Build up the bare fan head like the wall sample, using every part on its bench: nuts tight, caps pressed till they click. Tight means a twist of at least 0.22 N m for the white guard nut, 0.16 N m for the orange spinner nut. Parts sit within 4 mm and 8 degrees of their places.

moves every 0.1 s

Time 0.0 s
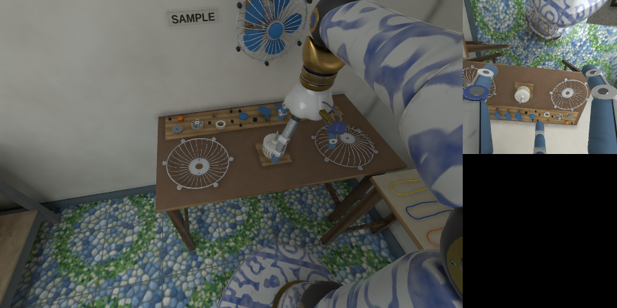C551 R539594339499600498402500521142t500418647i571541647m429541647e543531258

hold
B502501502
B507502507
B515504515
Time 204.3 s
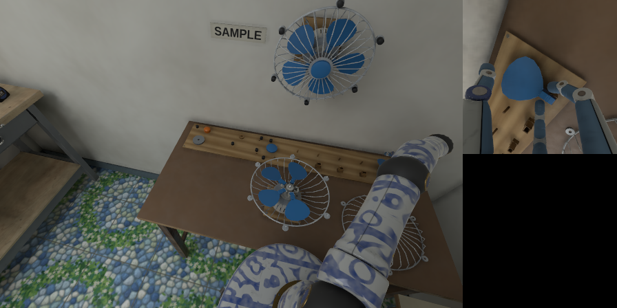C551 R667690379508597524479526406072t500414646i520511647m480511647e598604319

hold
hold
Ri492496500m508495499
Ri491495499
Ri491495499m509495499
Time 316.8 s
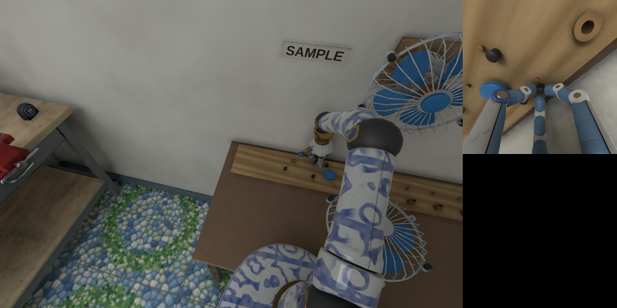C551 R597692397520598507512491599013t500485646i513509646m489506645e574583327

hold
hold
Rt500504498i496494497
hold
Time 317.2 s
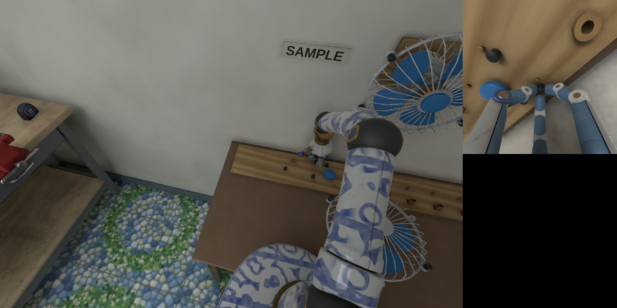C551 R597692397520598507512491599010t500486646i514510646m492505644e574583327

hold
R498499499
R494494495500499500500
R489488489499495500500
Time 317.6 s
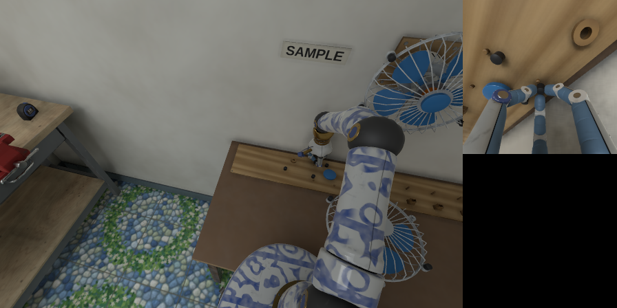C551 R595691395520598507510491599010t500486646i513509646m492505644e573581326

R484486475498488500500
R483484462498481501500
R494475458498479502500
R508466459499479502500
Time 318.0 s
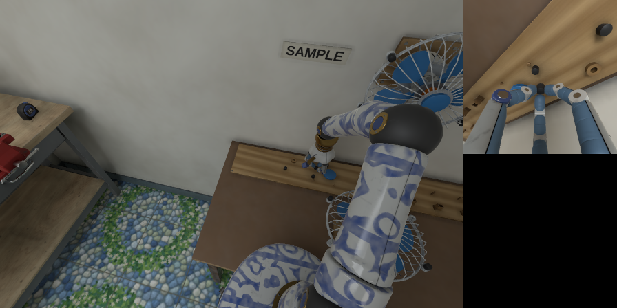C551 R591683382517598510487493599010t500486646i513509646m492505644e574566317

R516462460500478503500
R519460460500477503500e524467447
R523460462499477502500e522473446
R528464464499477501500i497494498
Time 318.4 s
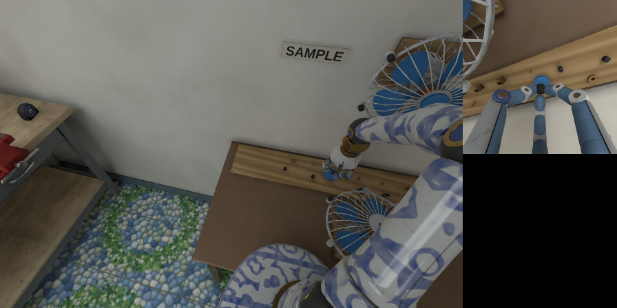C551 R599665364510598515452491587010t500486646i513509646m492505644e581551295

R534467466500479501500
R538471467500482501500
R538479466499485500500
R533489470500488499500
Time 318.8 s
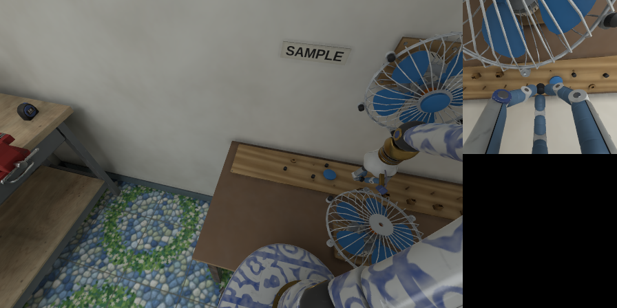C551 R614654349506598517432491573010t500486646i514509646m492505644e587546277

R521502480500493500500
R510510491500497500500
R503509498t500503499i497495498m499500501
Ri498495498m498501501
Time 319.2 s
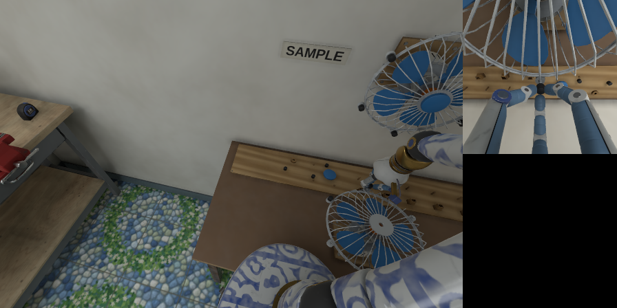C551 R618657345505598518428491569011t500486646i514509646m492505644e590547273

hold
R500500500
hold
R500502500
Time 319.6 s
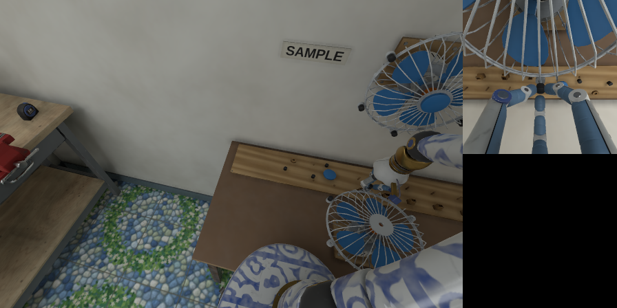C551 R618657345506598518428491569012t500486646i515508646m490506645e590547273

R500504500
R500505500
R500505499
R500504499
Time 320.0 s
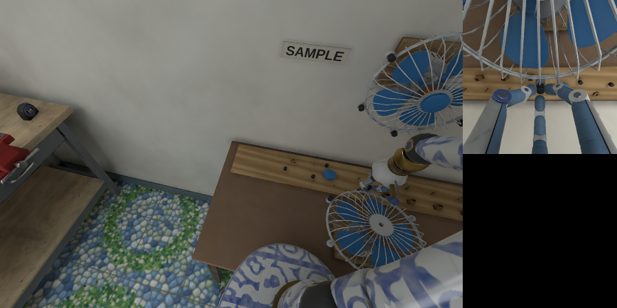C551 R618659345506598518428491569012t500486646i514509646m490506645e590548273

R501504499
hold
hold
hold
Rt500502499i499497499
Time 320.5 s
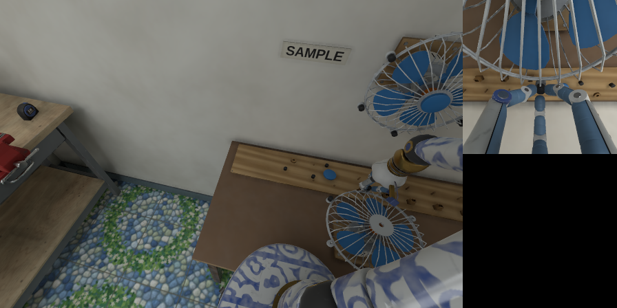C551 R619660345505598518429491569012t500486646i514509646m490506645e591548274

Rt500499500i500499500
Ri501500500m499501500
Rt500498500i502500500m498501500
Rt500498500i503501500m497502500
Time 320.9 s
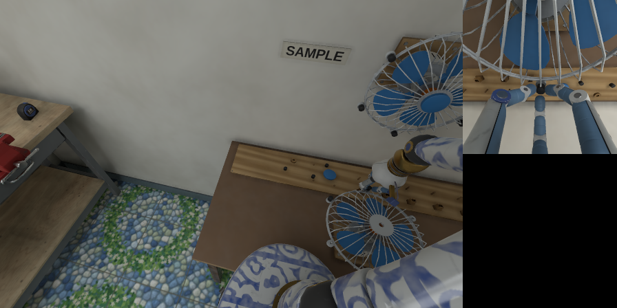C551 R619660345505598518429491569014t500484647i514510646m489506645e591548274

Rt500497500i504501500m497502500
Rt500497500i505502500m497502500
Ri505501500
Ri505501500
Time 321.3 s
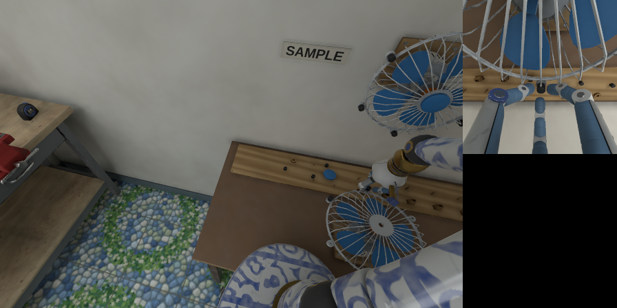C551 R619660345505598518428491569021t500481647i517512646m486508645e591548274

hold
R500498500
R500495500i502499501
R499493499497500501500
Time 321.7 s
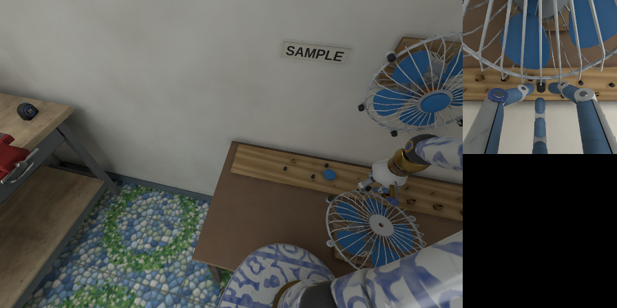C551 R619659345506598518428491569024t500481647i520513646m486509645e591548273

R498492497492500503500i499499500
R497494497491500503500
R498498498495500502500t500499500i498499500m499500501
Ri498499500m498501501
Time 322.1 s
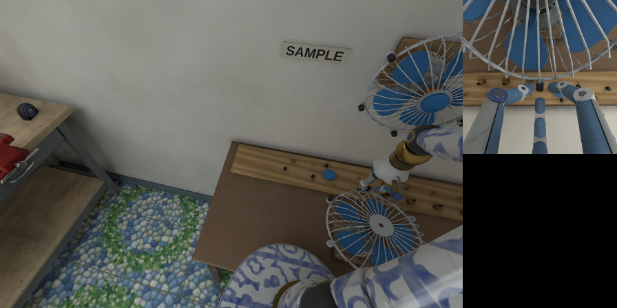C551 R618657344502600509429496570024t500481647i520512646m486509645e591548275

Rt500498500i498499500m497501501
Rt500499500i499499500m498501501
Rm498501501
hold
R500499500t500505500i497497500m503498500
Rm504498500
